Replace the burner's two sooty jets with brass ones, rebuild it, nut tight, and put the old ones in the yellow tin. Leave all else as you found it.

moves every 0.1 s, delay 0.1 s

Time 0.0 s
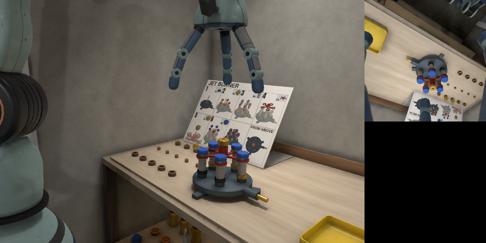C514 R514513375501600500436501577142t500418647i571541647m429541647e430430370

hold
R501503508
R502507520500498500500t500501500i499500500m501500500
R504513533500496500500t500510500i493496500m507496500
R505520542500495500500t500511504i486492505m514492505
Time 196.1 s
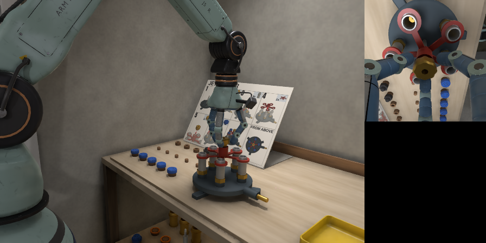C514 R526559435500600500403500476032t500476647i521512646m480512646e467448394

R500500500500495500500t500505500i496498500m504498500
R500500500500519500500t500501500m499500500
R500500500500537500500t500499500i499500501m499500500
R500500499500547500500t500506497i494497497m508494496
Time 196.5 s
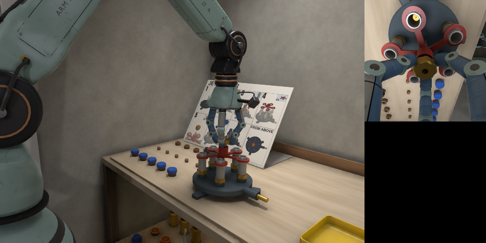C514 R526558435500600500400500495030t500477647i519511647m480512647e467448394

R500500499500551500500t500513495i487493493m516490493
R500500500500551500500t500517493i482490490m520487489
R499500500499551500500t500516493
R499500500499551500500
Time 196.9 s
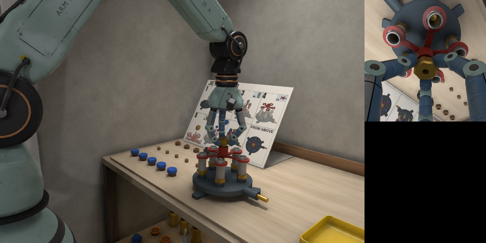C514 R526559435500600500424500566025t500479646i518510646m482511646e467448394

R499500500499552500500
R500500500500551499500
R500500500500551499500
R500500500500551500500
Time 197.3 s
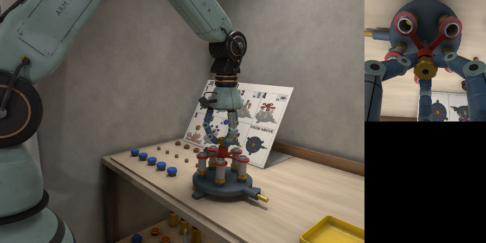C514 R526559435501600500493500600025t500479646i518510646m482511646e467447394

R500500500500551500500
R500500500499551500500
R500500500499552500500
R500500500500551500500
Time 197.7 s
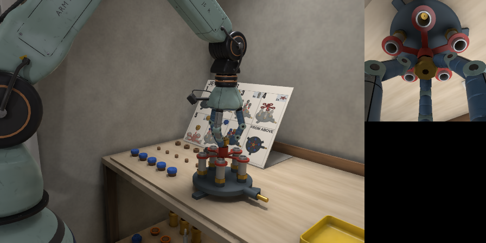C514 R526559435500600500564500577025t500479646i518510646m482511646e467448394

R500500499500552500500
R500500499500551500500
R500500500499551499500
R500500500499552499500
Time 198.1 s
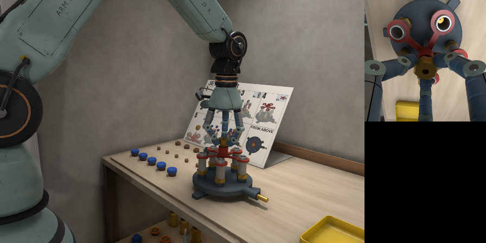C514 R526559435500600500599500510025t500479646i518510646m483511646e467448394

R500500499500552500500
R500500499500551500500
R500500499499551500500
R500500499499551499500
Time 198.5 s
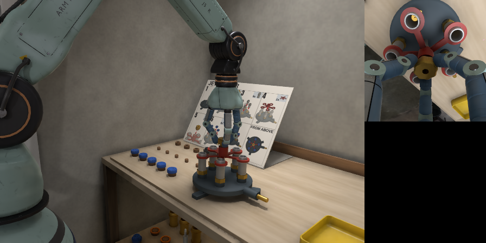C514 R526559435500600500578500437025t500479646i518510646m483511646e467448394

R500500499500551499500
R500500499500551500500i482493491
R500500499499551500500
R500500499499551500500
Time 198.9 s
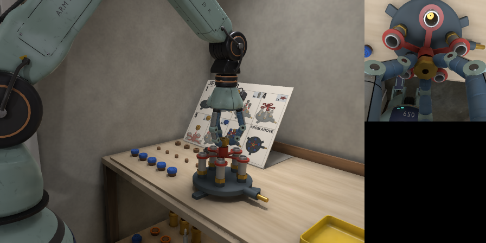C514 R526559435500600500511500401025t500479646i518510646m482510646e467448394

R500500499500550500500
R500500499499549499500
R500500499499542500500
R500500499500533500500
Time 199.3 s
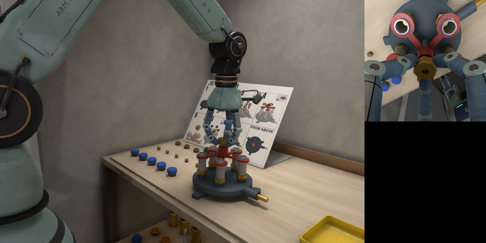C514 R526559435500600500443500418025t500479646i518510646m482510646e467448394

R500500499500518500500
Ri484491492m519490490
hold
hold
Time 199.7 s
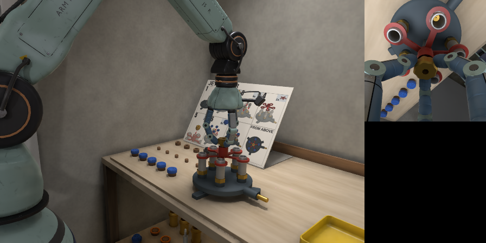C514 R526559435500600500431500428025t500479646i518510646m482510646e467448394

R500500499500487500500t500508497i491496497m510495496
R500500499500473500500t500499500i499500500m500499500
R499500499500462500500t500498500i502501500m499501500
R499500499500453500500t500496500i504502500m497502500
